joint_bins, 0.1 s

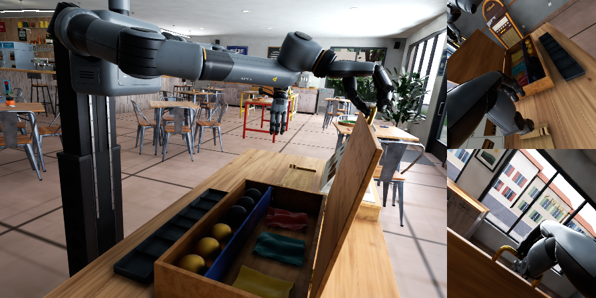R joints 71 33 -66 67 16 -49 73, 832 -76 440, 50 -1 -87, 87 -1 50, 8, tips 17 29 124, 24 53 125, 6 54 125, -13 54 121. L joints 40 87 -51 91 128 -63 -75, 516 394 272, -1 0 -100, -24 97 1, 50, tips 17 -14 124, 27 -80 125, 6 -80 125, -16 -80 121. Torso joints 810. Base. Camera 750 -802 495, -35 90 -26, 93 37 6

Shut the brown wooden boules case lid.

128 128 128 128 128 128 128 0 128 134 126 128 125 126 128 126 127 128 128 128 128 128 128 128 128 128 128 134 128 128 128 128 128 128 128 128 128 128 128 128 128 128 128 128
